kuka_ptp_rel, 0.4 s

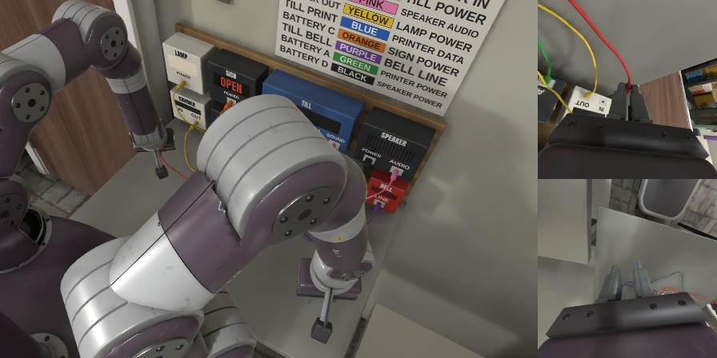R joints 30 -18 56 120 22 18 -76, 270 -281 207, 13 6 -99, -43 90 0, 24. L joints 2 43 36 94 43 -29 -9, 499 275 76, 45 34 -83, -60 80 0, 11. Torso joints 789. Base. Camera -50 -307 896, 57 26 -78, 48 -88 6

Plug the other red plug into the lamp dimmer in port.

R: PTP_REL {A1 -0.03, A2 0.08, A3 -0.02, A4 -0.06, A5 -0.03, A6 0.00, A7 0.06}
L: PTP_REL {A1 11.62, A2 3.46, A3 0.85, A4 -10.86, A5 -48.70, A6 7.93, A7 12.59}
L: GRIP(0.0)
